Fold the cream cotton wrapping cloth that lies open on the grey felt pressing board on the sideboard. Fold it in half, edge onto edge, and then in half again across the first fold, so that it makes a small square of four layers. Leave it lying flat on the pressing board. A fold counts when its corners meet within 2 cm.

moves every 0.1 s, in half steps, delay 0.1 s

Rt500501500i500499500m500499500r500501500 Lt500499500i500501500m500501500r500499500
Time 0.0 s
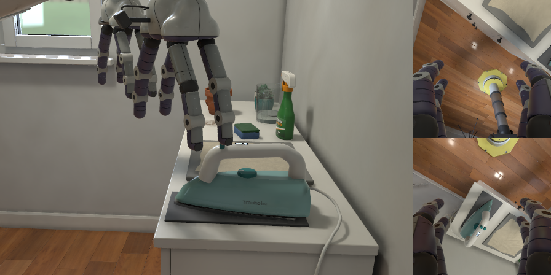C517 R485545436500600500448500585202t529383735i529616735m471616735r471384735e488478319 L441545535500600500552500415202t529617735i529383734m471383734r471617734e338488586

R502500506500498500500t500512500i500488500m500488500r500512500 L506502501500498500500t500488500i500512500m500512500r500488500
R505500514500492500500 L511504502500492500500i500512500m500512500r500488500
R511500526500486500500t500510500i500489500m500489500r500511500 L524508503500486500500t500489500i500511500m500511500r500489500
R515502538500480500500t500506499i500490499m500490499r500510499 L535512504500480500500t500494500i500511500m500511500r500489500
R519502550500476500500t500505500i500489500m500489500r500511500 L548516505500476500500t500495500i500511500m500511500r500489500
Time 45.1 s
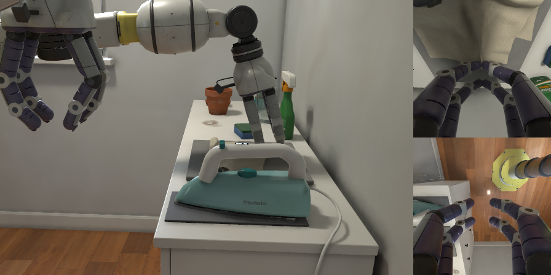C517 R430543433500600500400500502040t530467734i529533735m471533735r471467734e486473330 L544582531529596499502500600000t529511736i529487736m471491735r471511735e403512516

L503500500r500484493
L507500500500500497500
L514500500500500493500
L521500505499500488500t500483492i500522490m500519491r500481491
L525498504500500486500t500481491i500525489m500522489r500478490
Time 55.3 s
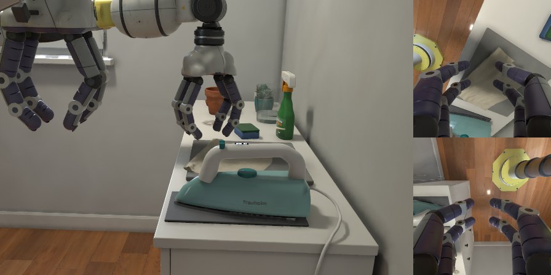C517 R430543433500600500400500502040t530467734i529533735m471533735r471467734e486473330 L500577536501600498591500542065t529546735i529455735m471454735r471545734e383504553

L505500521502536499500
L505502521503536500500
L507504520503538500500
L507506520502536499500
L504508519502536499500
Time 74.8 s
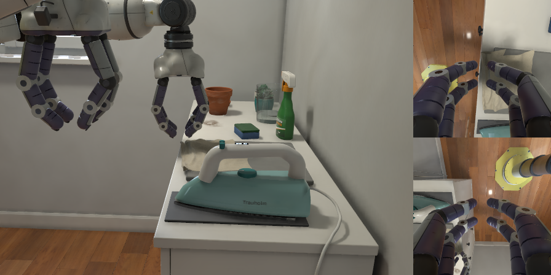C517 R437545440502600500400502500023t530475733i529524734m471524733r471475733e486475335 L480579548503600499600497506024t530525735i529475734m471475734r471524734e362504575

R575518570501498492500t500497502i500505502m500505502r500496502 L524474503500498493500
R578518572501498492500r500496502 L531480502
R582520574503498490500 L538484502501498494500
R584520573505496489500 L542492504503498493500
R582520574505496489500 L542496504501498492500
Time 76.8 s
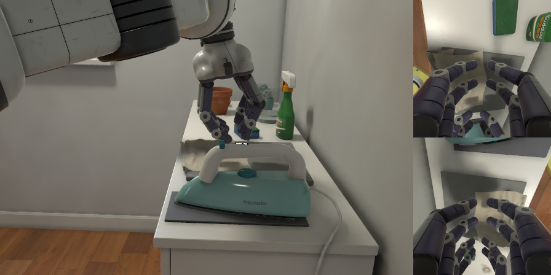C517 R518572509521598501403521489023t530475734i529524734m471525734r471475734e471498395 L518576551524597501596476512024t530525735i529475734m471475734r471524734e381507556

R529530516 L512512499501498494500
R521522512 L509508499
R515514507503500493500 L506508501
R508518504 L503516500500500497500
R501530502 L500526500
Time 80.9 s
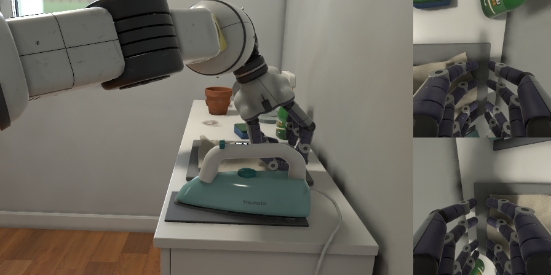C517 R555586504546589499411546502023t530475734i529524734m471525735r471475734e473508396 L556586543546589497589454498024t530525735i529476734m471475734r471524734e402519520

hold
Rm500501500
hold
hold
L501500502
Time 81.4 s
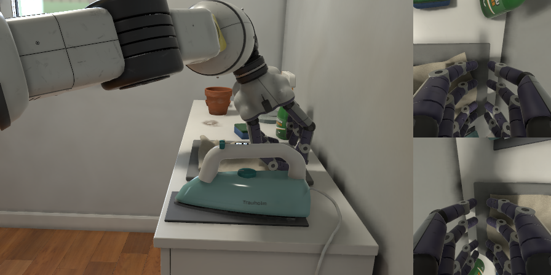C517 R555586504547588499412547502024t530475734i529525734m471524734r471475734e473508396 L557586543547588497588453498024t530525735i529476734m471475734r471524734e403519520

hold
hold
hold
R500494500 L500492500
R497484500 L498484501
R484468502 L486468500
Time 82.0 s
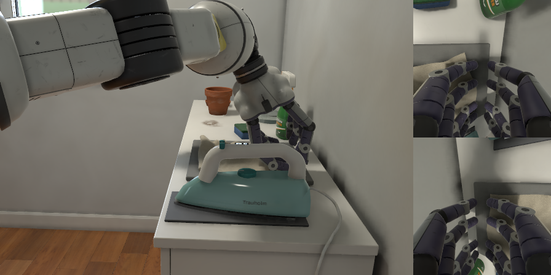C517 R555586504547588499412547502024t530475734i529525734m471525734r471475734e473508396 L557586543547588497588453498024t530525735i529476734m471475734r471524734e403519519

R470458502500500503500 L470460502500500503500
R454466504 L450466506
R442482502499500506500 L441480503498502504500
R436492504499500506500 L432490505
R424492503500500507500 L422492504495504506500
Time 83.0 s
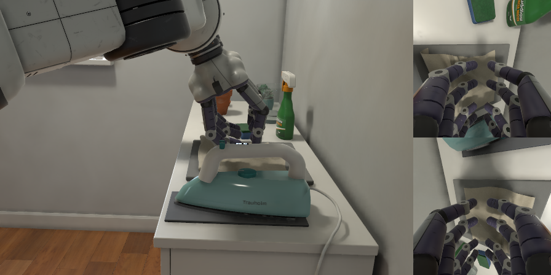C517 R522577506543590501410543502024t530475734i529525734m471525734r471475734e475496388 L524577545543590500590457498024t530525735i529476734m471475734r471524734e372510567

R435518502 L434520503497502512500
R458520503496500508500 L458520503
R480524500 L481524501496502508500
R494528499 L496528501
R500528500 L500528500
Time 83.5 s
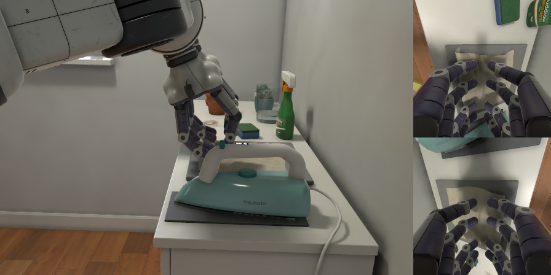C517 R507581506539592499408539502024t530475734i529525734m471525734r471475734e474496389 L508581546539592498592461498024t530525735i529476734m471475734r471524734e362511576

R501522502 L500522500
R500514500501500502500 L500514500
R500512500 L500510500
L502506499
L500502500
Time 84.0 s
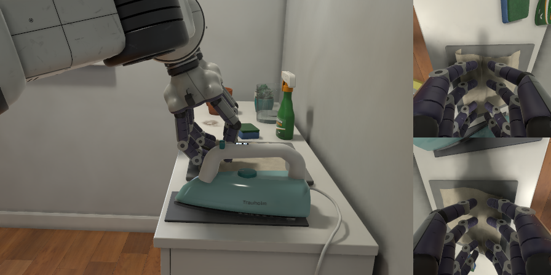C517 R507587507538593499407538502024t530475734i529525734m471525734r471475734e475499390 L508587546537593497593463498024t530525735i529476734m471475734r471524734e362513576

hold
hold
R504502499 L504500499
R512502499 L510500500
R519502499 L519502499
R523502498 L523502498
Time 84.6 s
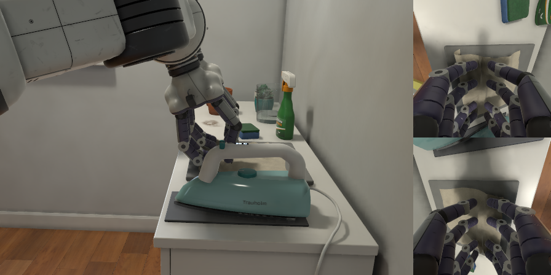C517 R508587506537593499407537502024t530475734i529525734m471525734r471475734e475499390 L509587546537593497593463498024t530525735i529476734m471475734r471524734e363513575

R523502498 L523500498
R526502499 L524498500
R527502500 L526500499
R526502499 L526502499
R524502500 L526502499
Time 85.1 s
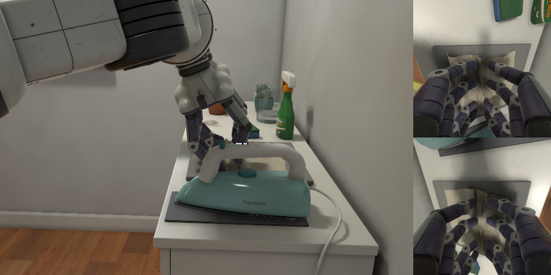C517 R514587506537593499407537502024t530475734i529525734m471525734r471475734e475500390 L516587545537593497593463498024t530525735i529476734m471475734r471524734e369514570

R526502499m500500501 L524500500
R524502500i500500501 L524500500
R522502499 L522500499
R517502500 L517500500
R513502501m500501500 L510500500
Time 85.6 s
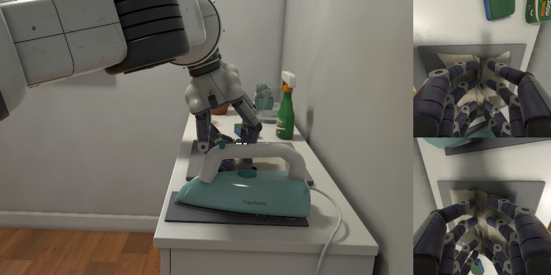C517 R520587506537593499407537502024t530475734i529524735m471524735r471475734e475501390 L522587545537593497593463498024t530525735i529476734m471475734r471524734e374515565

L504500499
Ri500501500
L501500502
hold
hold
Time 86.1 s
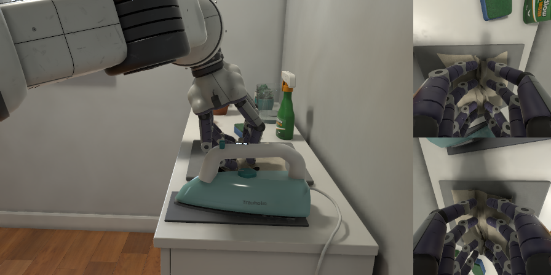C517 R522587506537593499407537502023t530475734i529524735m471524734r471475734e475502390 L523587545537593497593463498024t530525735i529476734m471475734r471524734e375515564

R506502501
R512502499m500502500 L502500499
R516502498i500502500 L504502499
R519502499 L504502499
R517502500m500501501 L503500500
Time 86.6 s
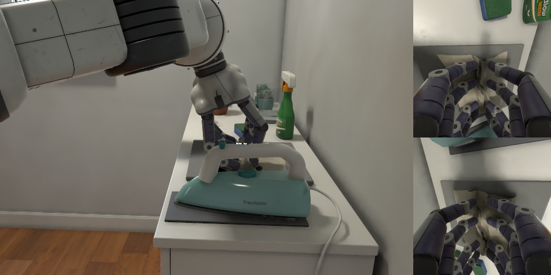C517 R524587506537593499407537502024t530475734i529525734m471525734r471475734e475502390 L524587545537593497593463498024t530525735i529476734m471475734r471524734e376515564

R512502499
R503502500m500500501
R494502499i500500501 L496500501
R486502500 L487502502
R478502501 L481500501
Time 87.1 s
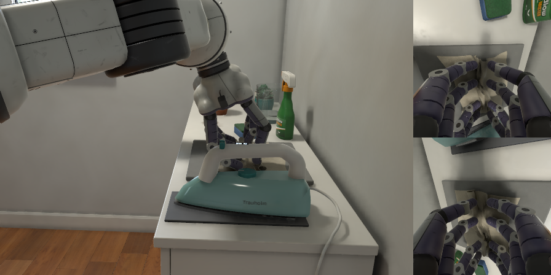C517 R525587506537593499407537502023t530475734i529524734m471524734r471475734e475502390 L524587545537593497593463498024t530525735i529476734m471475734r471524734e376515564

R474502501 L477500499
R473502500 L476500500
R474502501m500502501 L474502501
R472502503i500503501 L474500501
R471502501 L474500501
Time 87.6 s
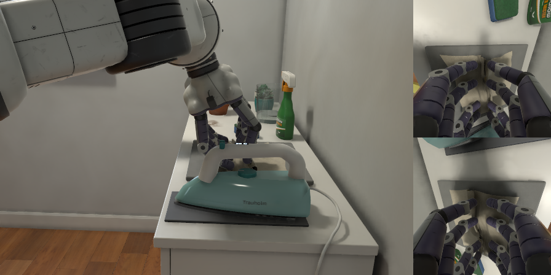C517 R519587506538592500408538502023t530475734i529524734m471524735r471475734e476501389 L517587545538592498592462498024t530525735i529476734m471475734r471524734e370514569

R471502501m500503501 L476500500
R471502501 L476500500
R472502503 L477500502
R472502503i500504501 L475500503
R472502503 L474500501
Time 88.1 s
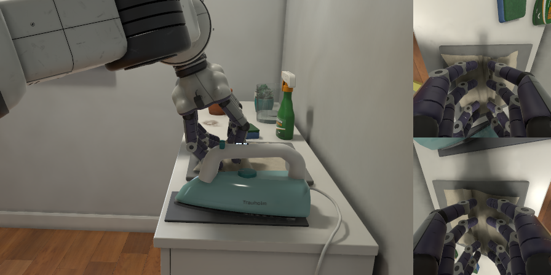C517 R512587506538592500408538502023t530475734i529524735m471524735r471475734e475500389 L511587545538592498592462498024t530525735i529476734m471475734r471524734e365514574

R471502501m500504500 L474500501
R471502501 L477500499
R477502502i500504501 L481500501
R481502501m500503501 L484500502
R487502502 L487500499e493492505
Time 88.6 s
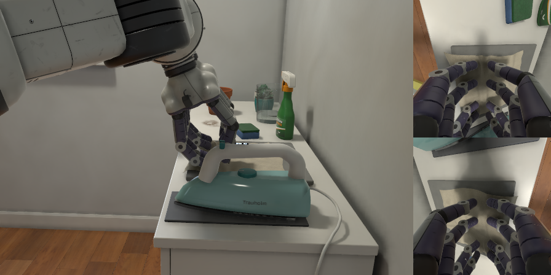C517 R505587506538592500408538502023t530475734i529524734m471525734r471475734e475499389 L505587546538592498592462498024t530525735i529476734m471475734r471524734e360514578

R491500501i500505501 L493500500
hold
Rm500502501
R500502500
Ri500503501
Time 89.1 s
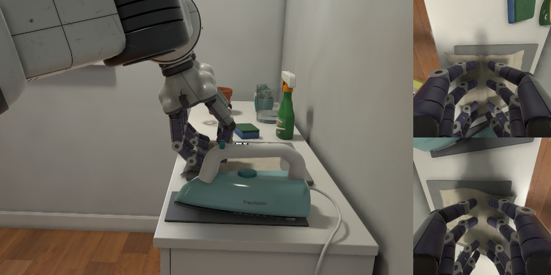C517 R503587506538593499407538502025t530475734i529526734m471525734r471475734e475499390 L503587546537593497593463498024t530525735i529476734m471475734r471524734e358513579

hold
R500494500m500502501 L500492500
R503486500500500503500t500493500i500510501m500509501r500493500 L502484499501500502500t500506499i500494500m500494500r500506500
R510476500500500510500t500490500i500513500m500512500r500490500 L510476500500498510500t500510499i500490500m500490500r500510500
R520472498501498519500i500507499m500508499 L520476500500498520500t500509500
R535482494501498526500i500502499m500503499 L533484498501498526500
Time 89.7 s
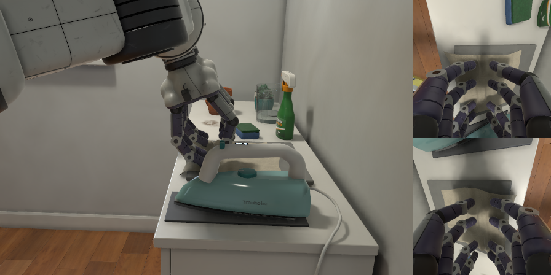C517 R504583507533594499406533502042t530468735i529536735m471534735r471468734e475498390 L504583546534594497594466499038t530532734i529469734m471469734r471531734e360511577

R544494493501498529500i500498500 L544492496502498530500
R543502494501498526500m500499500 L544500496504498529500r500501500
R536508496501498522500 L538506498505496524500
R529508496501498519500 L530508498507496520500
R520510498502498513500 L523508498508498514500
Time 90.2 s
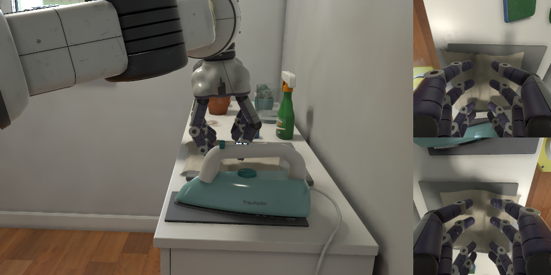C517 R513583505509600499400509499044t530465734i529535735m471535734r471465734e475504391 L513583546510599495600490500044t530535735i529466734m471466734r471535734e385509552

R514510500501500509500 L518510497507498513500
R508508501500500507500 L512510499508498511500
R506512501501500504500 L508514497507498507500
R504520499 L505520497
R500518503 L502520503
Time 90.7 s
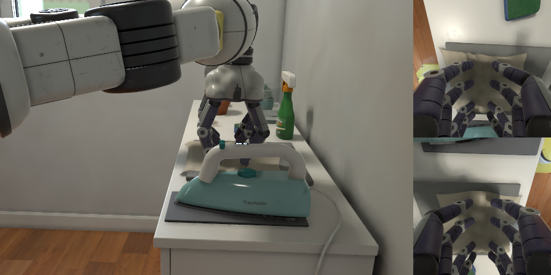C517 R516586505499600500400499499044t530465734i529535735m471535734r471465734e473509396 L515585545500600497600500501044t530535735i529466734m471466734r471535734e400512525

R498514501 L501514502
R502510499 L503510500
R502510499 L501508502500500500500
L500506500
hold
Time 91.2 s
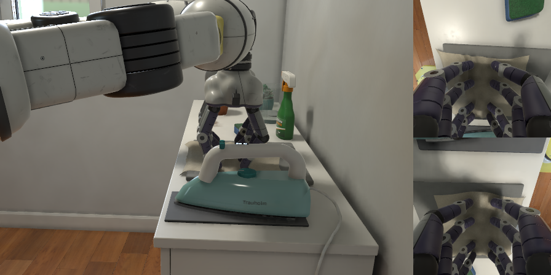C517 R515588505500600500400500499044t530465734i529535735m471535734r471465734e474510395 L516589546500600498600500501044t530535735i529466734m471466734r471535734e400513526

hold
R503504500t500503500i500497500m500497500r500503500 L503502500t500497500i500502500m500503500r500497500
R506504501t500507498i500490497m500491498r500509498 L506502501t500493498i500509498m500510497r500490497
R508504501t500514495i500479493m500479493r500520493 L507502500t500485495i500521494m500521493r500479493
R510504500t500521492i500469488m500469488r500530488 L507502500t500478492i500530489m500530489r500470489
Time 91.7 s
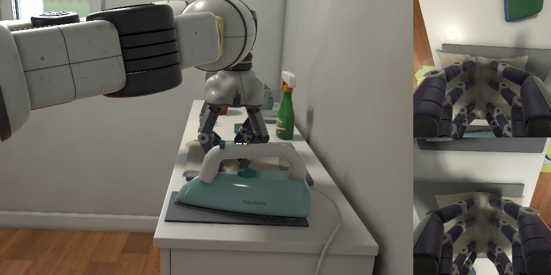C517 R516589505500600500400500499034t530470733i529529733m471530733r471470733e473511395 L516589546500600498600500501034t530530734i529470733m471471733r471529733e401514524

R507502500t500518494i500475491r500525491 L504500499t500482494i500525491m500525491r500475491e517506451
R506500501t500512497i500484495m500484495r500516495 L503500498t500488497i500516495m500516495r500484495e511504467
Rt500507499i500492498m500489497r500512497 Lt500495500i500506500m500510498r500490498
Rt500505500i500495500m500491499r500508499 Lt500498501i500500502m500505500r500495500
Rt500502500i500499501m500496500r500504500 Lt500500502i500497503m500501502r500499502
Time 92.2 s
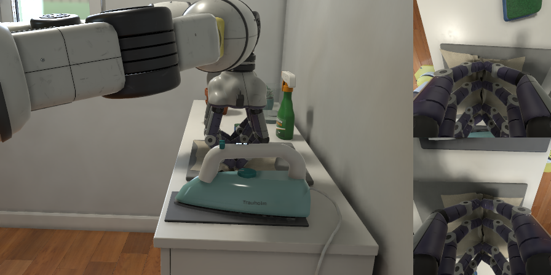C517 R518589505500600500400500499000t530485730i529508727m471512728r471488728e473511396 L517589546500600498600500501000t530514729i529493727m471490728r471510728e404515515

Rt500500501i500503503m500499501r500501501 Lt500501502i500495503m500499502r500501502
Rt500498502i500505503m500501502r500499502 Lt500502502i500494503m500497502r500503502
Rt500497503i500506504m500503503r500497503 Lt500502502i500494503m500497502r500503502
Ri500505503m500503502r500496502 Lm500497502r500503502
Lt500501501i500497502m500497502
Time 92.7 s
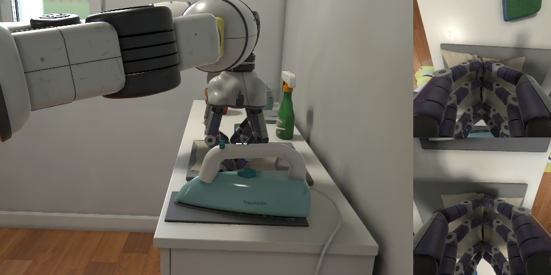C517 R518589505500600500400500499003t530484732i529513731m471514732r471486732e473511396 L517589546500600498600500501005t530516733i529486732m471487732r471514732e404515514

Ri500501501m500501501r500499501
Ri500501501m500501501r500499501 Lr500501501
hold
Rt500499501m500501501
Ri500501501m500502501r500499501 Lt500501501i500499501m500499501r500501501
Rt500501500i500498499m500498499r500502499 Lt500498500i500503500m500503500r500497499
Rt500508497i500487495m500488495r500513495 L500502500t500491497i500513495m500512495r500487495e495498513
R502504499t500516494i500477490m500477490r500523490 Lt500484493i500524489m500524489r500476489e494498519
Rt500517493i500476489m500476489r500524489 Lt500482492i500525488m500526488r500474488
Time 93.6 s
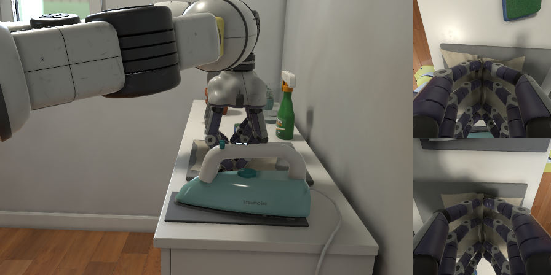C517 R518589505500600500400500499001t530485733i529512732m471513732r471487732e473511396 L517589545500600498600500501001t530514733i529487732m471488733r471513732e404515515

Rt500516493i500477489r500524489
Rt500516493m500476489 Li500524489
hold
Ri500476489r500524489 Lt500483492
Rt500516493
Ri500476488r500525488 Li500524488r500476488
Ri500476488m500475488
L502502499
hold
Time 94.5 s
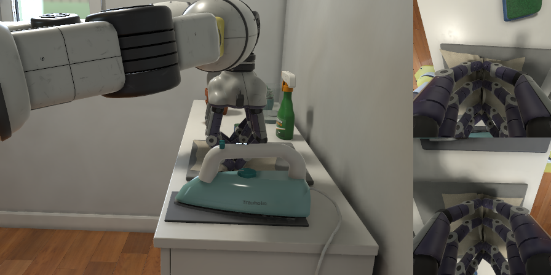C517 R518589505500600500400500499000t529489732i529510732m471512732r471488732e473511396 L517589546500600498600500501000t530512733i529489732m471491732r471510732e403515517

L500502497
Rt500516492
hold
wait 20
R500498500 L500498500
R500494500 L500492500
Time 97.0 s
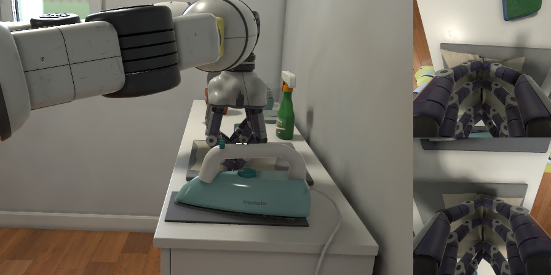C517 R518589505500600500400500499000t529489732i529510732m471512732r471488732e473511396 L517589545500600498600500501000t530512733i529489732m471491732r471510732e404515515

R500488500 L500486500
R500484500 L499484498
R498482501 L499484498
R500484500 L500486500e496494508
R500490500 L500490500
